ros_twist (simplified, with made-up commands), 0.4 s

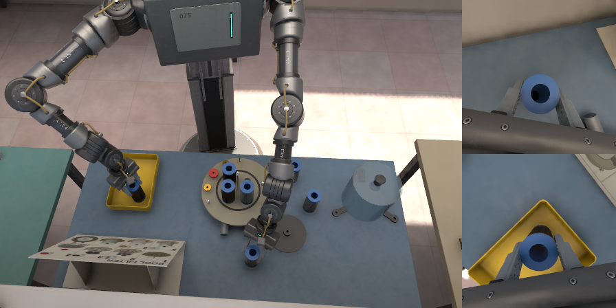R 431 -351 96, 14 16 -98, 76 -65 0, 50. L 744 57 93, 44 -38 -82, -65 -76 0, 51. Base. Camera 1050 -32 1319, -50 5 -86, 13 99 -2

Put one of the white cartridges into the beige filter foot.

right_twist: {linear: {x: 0.000, y: 0.000, z: 0.000}, angular: {x: 0.00, y: 0.00, z: 0.00}}
right_gripper: {position: 0.040}
left_twist: {linear: {x: -0.009, y: 0.011, z: 0.024}, angular: {x: 0.00, y: 0.00, z: 0.00}}
left_gripper: {position: 0.042}
cmd_vel: {linear: {x: 0.000, y: 0.000}, angular: {z: 0.000}}
